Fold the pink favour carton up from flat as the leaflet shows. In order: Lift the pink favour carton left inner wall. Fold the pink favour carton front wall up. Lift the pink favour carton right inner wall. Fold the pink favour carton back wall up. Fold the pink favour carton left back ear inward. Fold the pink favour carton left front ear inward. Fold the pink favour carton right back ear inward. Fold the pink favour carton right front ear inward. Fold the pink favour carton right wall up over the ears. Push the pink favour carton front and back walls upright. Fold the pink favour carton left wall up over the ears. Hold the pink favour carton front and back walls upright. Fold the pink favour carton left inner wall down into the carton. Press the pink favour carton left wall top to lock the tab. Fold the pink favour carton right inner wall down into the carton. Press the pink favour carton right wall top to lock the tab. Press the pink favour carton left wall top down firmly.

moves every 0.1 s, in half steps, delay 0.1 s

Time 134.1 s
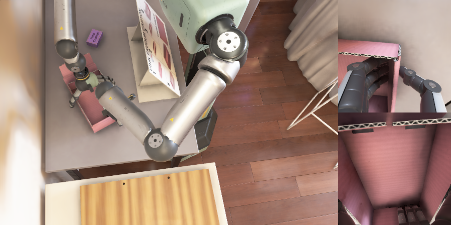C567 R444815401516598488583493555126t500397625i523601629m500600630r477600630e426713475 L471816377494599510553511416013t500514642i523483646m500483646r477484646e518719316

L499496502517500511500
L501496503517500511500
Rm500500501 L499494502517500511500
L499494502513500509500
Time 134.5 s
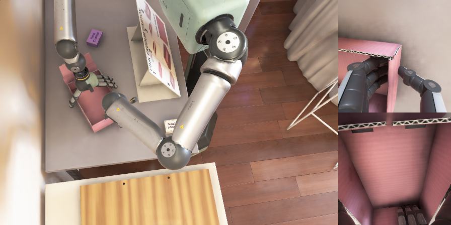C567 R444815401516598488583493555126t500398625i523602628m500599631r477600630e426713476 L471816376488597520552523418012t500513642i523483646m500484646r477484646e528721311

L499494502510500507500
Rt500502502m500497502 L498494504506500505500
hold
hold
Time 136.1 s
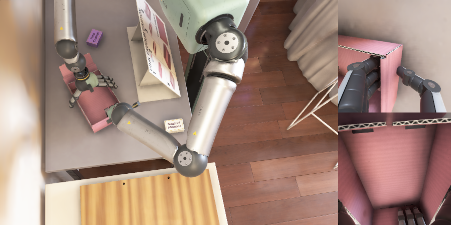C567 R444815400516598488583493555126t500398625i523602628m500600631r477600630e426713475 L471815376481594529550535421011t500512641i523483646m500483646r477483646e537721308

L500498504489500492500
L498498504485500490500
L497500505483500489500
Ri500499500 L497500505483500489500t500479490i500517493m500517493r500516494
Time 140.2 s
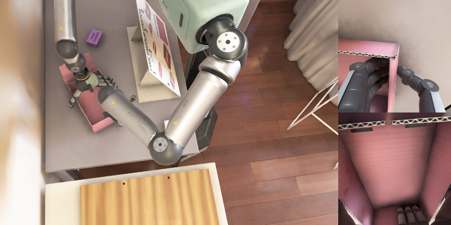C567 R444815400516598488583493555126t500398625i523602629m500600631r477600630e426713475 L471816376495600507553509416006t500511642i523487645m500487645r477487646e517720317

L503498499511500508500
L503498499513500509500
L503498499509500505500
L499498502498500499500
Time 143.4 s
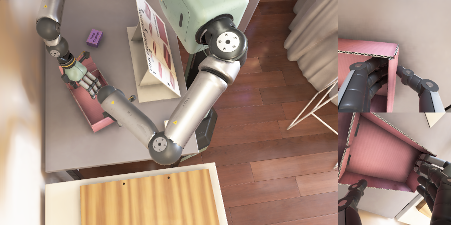C567 R439794397530592474580461454092t500439645i523551647m500549647r477549647e425713487 L471816376494599509553511416005t500510642i523487645m500487645r477487646e519720316

R497512494498534490500t500510500i500488500m500489500r500489500e502518513
R497512494498534490500t500510500i500489500m500490500r500490500e503520515
R497512494498532490500t500511500i500489500m500490500r500489500
R499514493498528490500t500511500i500489500m500495500r500495500
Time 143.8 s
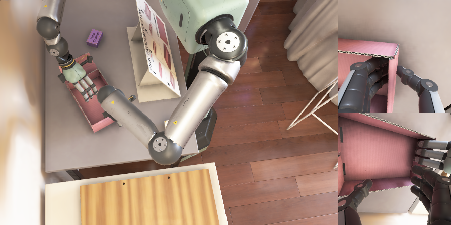C567 R438797395530589466562455436069t500450645i523537647m500537647r477536647e426717491 L471816376494599509553511416005t500510643i523487645m500488646r477488646e519720316

R502514492496524491500t500511500i500489500m500494500r500494500 L502498501
R504518493493520492500t500510500i500489500m500492500r500494500
R507518490490514493500t500510500i500489500m500490500r500491500
R512516481489510492500t500511500i500495500m500489500r500489500
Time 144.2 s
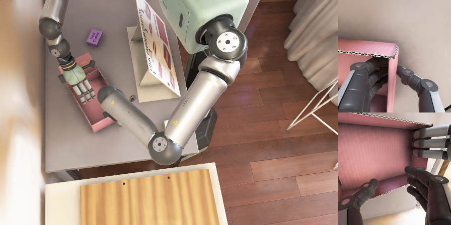C567 R438801392530585456548447430047t500462645i523523647m500527647r477528647e427722495 L471816376494599509553511416005t500510643i523487645m500488646r477488646e519720316

R521510464485508490500t500512500i500495500m500493500r500489500
R532504444481504488500t500512500i500496500m500495500r500494500
R543500428480502487500t500513500m500495500r500496500
R549502420481502488500t500507498i500495499m500495499r500495499
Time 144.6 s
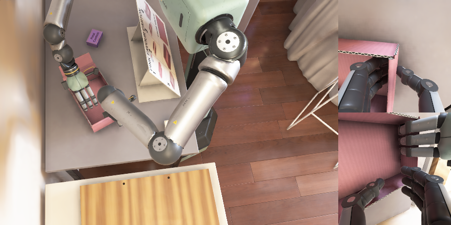C567 R445802379536575445540434437026t500476645i523519647m500520647r477519647e430729492 L471816376494599509553511416005t500510643i523487645m500488646r477488646e519720316

R545506431486500493500t500516494i500490497m500489497r500490497
R536504449489500494500t500502500i500499500m500499500r500499500
R521502473t500502500i500501500m500499500r500500499
Rt500497502i500505501m500504501r500504501
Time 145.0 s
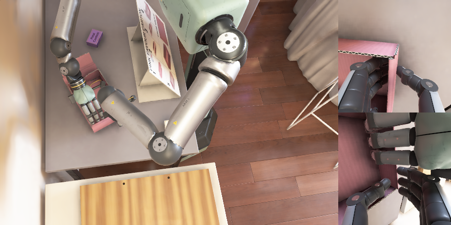C567 R451803369538571441538429440016t500481644i523516646m500515646r477515646e432735485 L471816376494599509553511416005t500510643i523488645m500488646r477488646e518720316

Ri500503501r500503501
Rt500499501
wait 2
R501498503
R503498504
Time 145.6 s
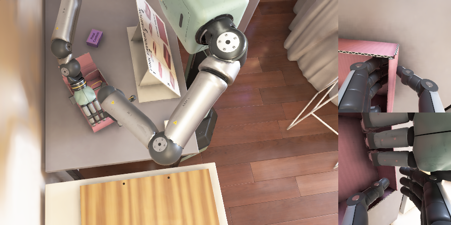C567 R451803369538571440538429441020t500480645i523518647m500518646r477518647e432735485 L471816376494599509553511416005t500510643i523488645m500488646r477488646e519720316

R503498504
hold
hold
R503504504 L502500501
R502510505 L502502501
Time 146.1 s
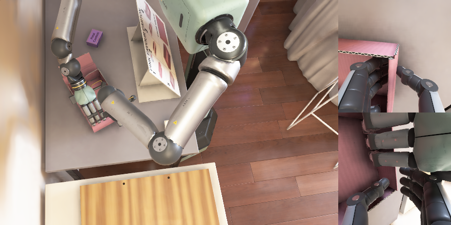C567 R451804370538571440538429441020t500480645i523518647m500518646r477518647e433735485 L471816376494599509553511416005t500510643i523488645m500488646r477488646e519720316

R502512505 L502502501
R500512504 L502504501
R500512504 L502506501
R500512504 L502508501
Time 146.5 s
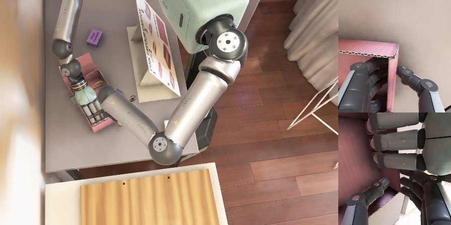C567 R451806370538570440538429441020t500480645i523519647m500518646r477519647e433736485 L471816376494599509553511416004t500510642i523488645m500488646r477488646e519720316

R500516504 L501510503
R499520506 L501512503
R499524506i500497499m500498500r500497499e501500494 L501514503
R499526506
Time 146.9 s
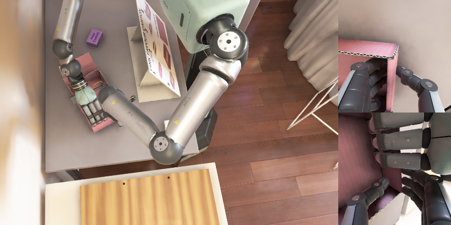C567 R451807371539569439538428442024t500480645i523522647m500522647r477522647e433736486 L471816376494599509553511416003t500509642i523488645m500489645r477489646e519720316

R499528506i500494499m500495500r500494499 L501514503t500477486m500514494
R499528506i500493499m500494500r500493499
R499528506i500491498m500492499 L501514503
Ri500490498m500490498r500490498
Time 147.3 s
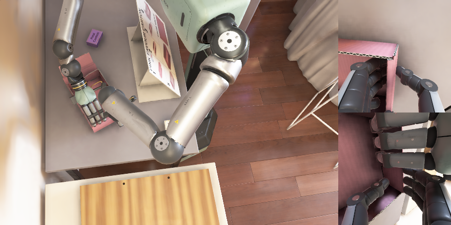C567 R451808371539569439538427443026t500480645i523524647m500524648r477523647e433736486 L471817376494599509553511416003t500509642i523488645m500488645r477489646e519720316

Ri500488498m500489498r500489498
Ri500487498m500488498r500488498 L501512503498500499500t500482491i500511496m500511496r500511496
Rm500487497r500487497 L500506504495500497500t500494497i500504499m500504499r500504499
Ri500486497m500487497r500487497 L498500504494498495500t500501500i500499500m500499500r500499500
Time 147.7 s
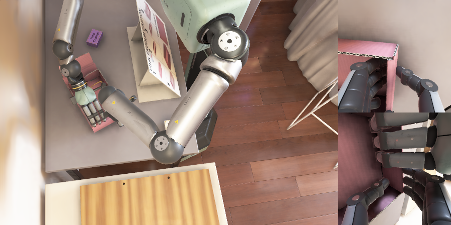C567 R451807370539568438538427443024t500480645i523522647m500522648r477522647e433736486 L471816376495600507554509416004t500510642i523488646m500488646r477488646e518720317

R496530512i500486497m500486497r500487497 L497498505
R496532512i500485496m500486497r500486497 L496498507i500499500m500499500r500499500
R495538513m500485496 Lt500500499i500499500m500499500r500499500
R495542513i500484496m500485496r500485496 L498498504t500501499i500497500m500497500r500497500
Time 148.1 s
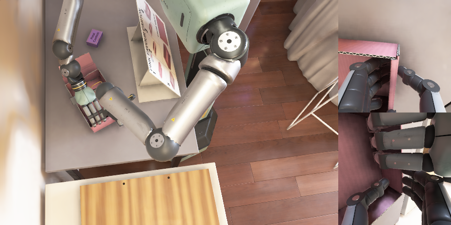C567 R451808370540568438538426444024t500480645i523522647m500522648r477521647e433736486 L471816376496600506554507416010t500513643i523486646m500486646r477486646e515720318

R494542515m500484496 Lt500505500i500494500m500494500r500494500
Ri500483495r500484496 Lt500508501i500494500m500494500r500494500
Ri500482495m500483495 Lt500509502i500495501
Ri500481495m500482495r500483496 Lm500497501r500497500
